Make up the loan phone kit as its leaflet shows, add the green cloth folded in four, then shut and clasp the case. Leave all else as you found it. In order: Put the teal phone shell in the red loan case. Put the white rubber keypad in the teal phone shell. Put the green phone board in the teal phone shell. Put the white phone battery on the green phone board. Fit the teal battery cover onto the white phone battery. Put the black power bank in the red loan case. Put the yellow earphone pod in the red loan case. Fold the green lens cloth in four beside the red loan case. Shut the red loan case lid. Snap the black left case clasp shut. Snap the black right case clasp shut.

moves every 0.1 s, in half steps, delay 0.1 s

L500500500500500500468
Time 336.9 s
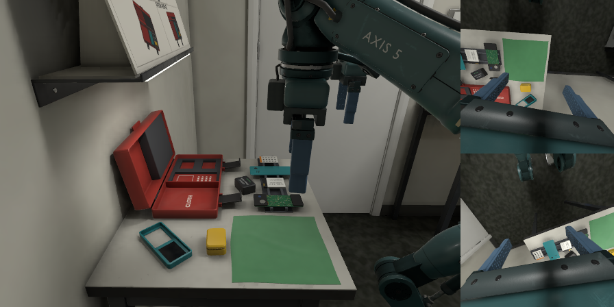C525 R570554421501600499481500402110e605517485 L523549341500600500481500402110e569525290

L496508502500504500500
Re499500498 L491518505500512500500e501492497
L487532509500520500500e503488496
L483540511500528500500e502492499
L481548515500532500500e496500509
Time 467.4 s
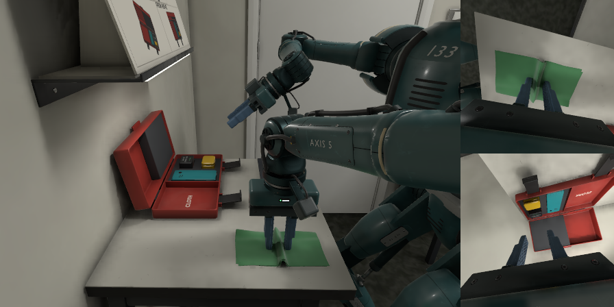C525 R499561432424565501499501400040e553519505 L521595354499600500400499503021e553519287

L500506500500500500497
hold
L502506499499500498497
hold
L499506498500500500497
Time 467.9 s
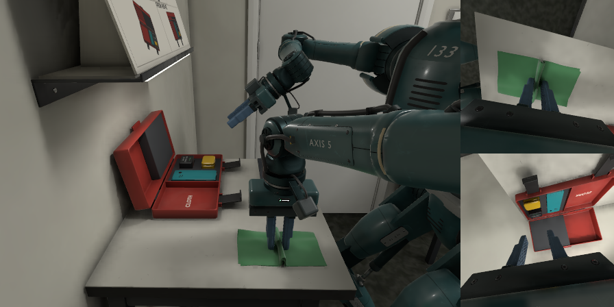C525 R499561432424565501499501400040e553519505 L521595354500600500400500503016e552519288

hold
L502506499500500500497
hold
L502508499500500500497
hold
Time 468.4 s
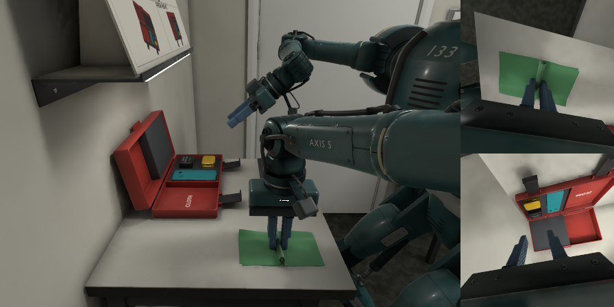C525 R499561432424565501499501400040e553519505 L521595354499600500400499503008e553519288

L501506497
hold
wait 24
L499508498499500498497
L499506498499500498504
L500506500500500500504
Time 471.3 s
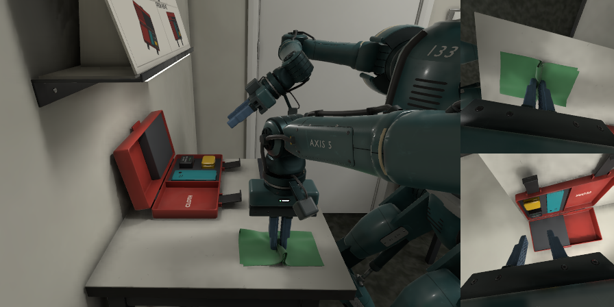C525 R499561432424565501499501400040e553519505 L521595354500600500400500503007e553519288

hold
hold
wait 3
L500496500
L502490499
L502480499500502500504
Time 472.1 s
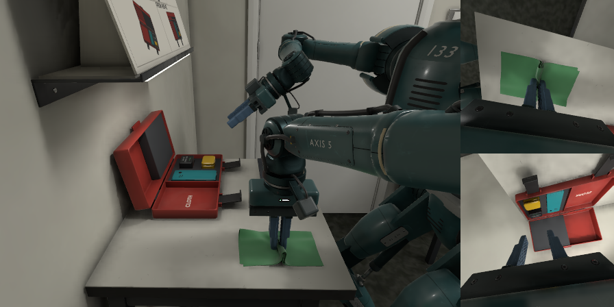C525 R499561432424566501499501400040e553519505 L521594354499600500400499503003e553519287

L502472499
L500468500498500501500
L500468500
L500468500499500503500
L499468498
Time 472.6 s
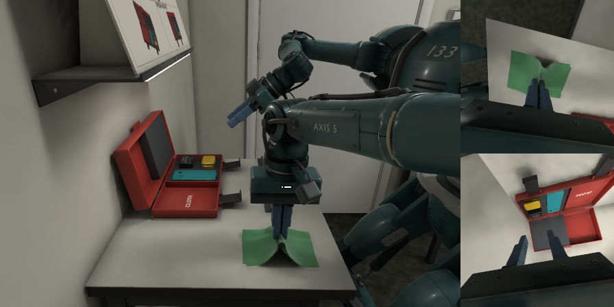C525 R499561432424566501499501400040e553519505 L522587354499600499400499503003e554515286

L499468498500500504500
L498468501
L496468502500500504500
L496468505500500504500
L493470504500500509500
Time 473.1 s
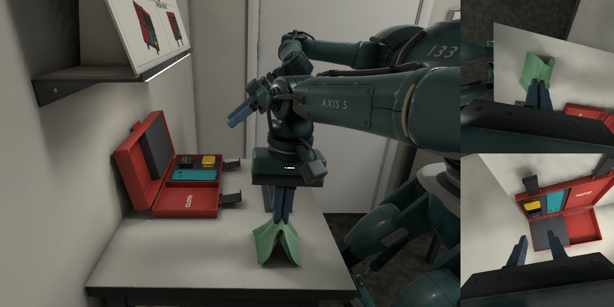C525 R499561432424566501499501400040e553519505 L521578354495600500400495503003e556512286

L489470506500500513500e506480499
L488470507501500518500
L487470509501500518500
L483472511501500518500
L480474513501500520500
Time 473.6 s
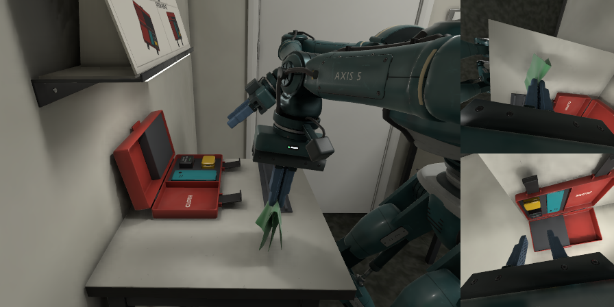C525 R499561432424566501499501400040e553519505 L519571355484599500401484503003e557509285

L479478516501500520500
L481482515501500518500
L483486511500500513500
L486490508499500512500
hold
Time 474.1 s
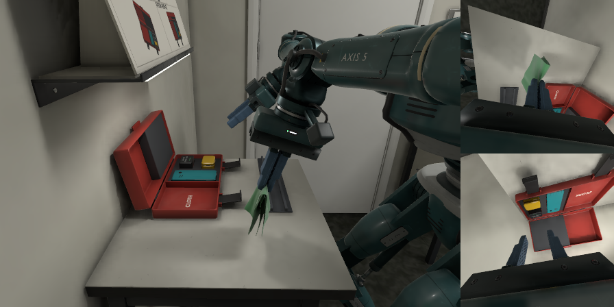C525 R499561432424566501499501400040e553519505 L514566359468595501405468503003e556507287

hold
L500500500
hold
hold
hold
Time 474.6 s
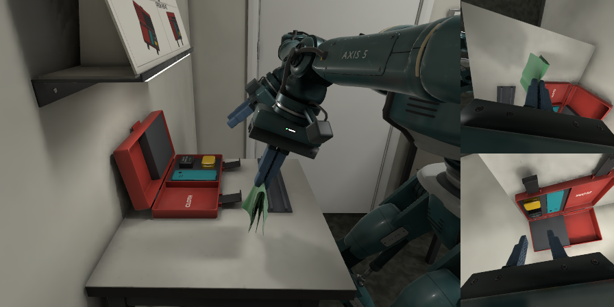C525 R499561432424566501499501400040e553519505 L513565359466594500406466503003e556506287

hold
hold
hold
hold
hold
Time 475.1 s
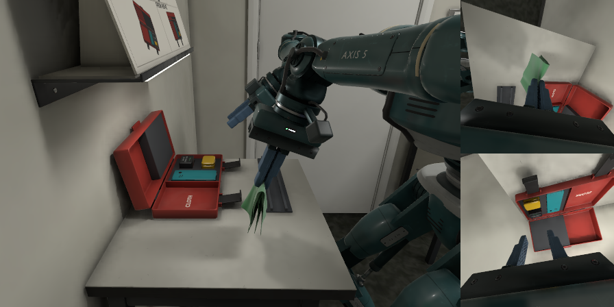C525 R499561432424566501499501400040e553519505 L513565359466594500406466503003e556506287

L490500507501500502500
L482502517500500504500
L471502527499500507500
L463500533500500509500
L460498535502500508500
